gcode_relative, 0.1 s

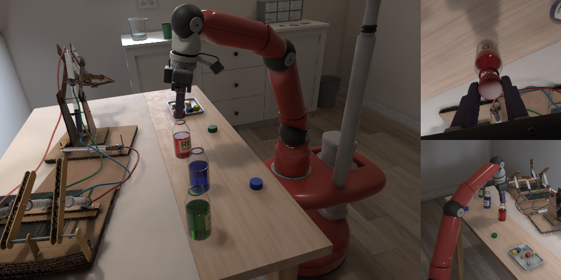R 543 197 139, 19 -5 -98, 24 97 0, 29. Camera 657 916 443, -23 -85 -48, -96 29 -5

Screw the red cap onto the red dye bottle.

G91 G1 X0.9 Y-0.2 Z-0.7 A0.3 B1.6 C0.0 S0.1
